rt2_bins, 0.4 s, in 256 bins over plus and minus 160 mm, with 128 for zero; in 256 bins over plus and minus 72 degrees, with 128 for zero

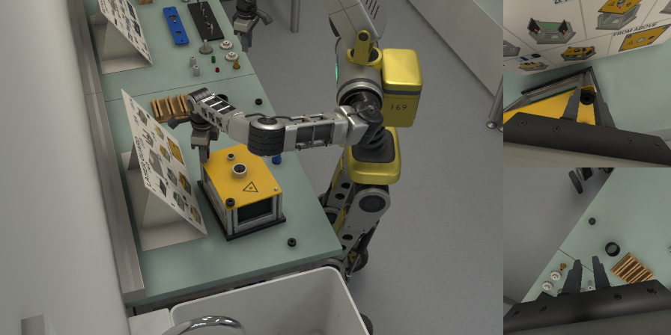R 400 -300 212, 0 0 -100, 30 95 0, 20. L 487 168 146, 0 0 -100, -9 -100 0, 24. Base. Camera 239 1504 1475, 6 -70 -72, -100 -8 0

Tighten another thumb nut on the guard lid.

0 128 128 128 128 128 128 208 128 128 128 127 128 46 254 128 128 128
